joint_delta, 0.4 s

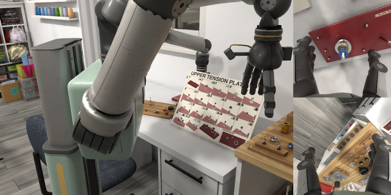R joints 155 18 -123 94 -84 59 60, 467 -131 376, 0 0 -100, 0 100 0, 126, tips 0 -75 145, 23 74 147, 0 74 147, -23 74 147. L joints -26 116 -8 70 -64 34 17, 392 724 72, 0 -1 -100, -43 90 0, 126, tips 0 73 146, 23 -75 146, 0 -72 147, -23 -74 147. Torso joints 565. Base. Camera 260 -788 629, -12 93 -35, 99 11 -4

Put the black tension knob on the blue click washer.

L505504498498495505497492t500495499i500508500m500507500r500507500 B500500500
